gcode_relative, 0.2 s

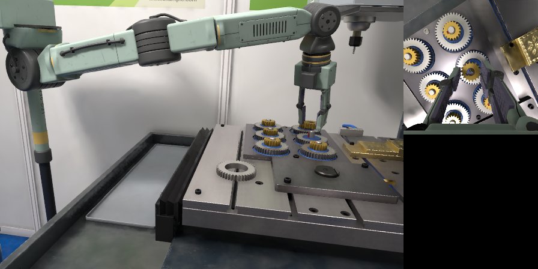R 943 69 925, 11 22 -97, 87 -49 -1, 38. Base. Camera 774 -747 1111, -14 95 -29, 99 16 4

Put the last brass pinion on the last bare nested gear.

G91 G1 X1.6 Y-2.0 Z0.3 A0.0 B0.0 C0.0 S25.8
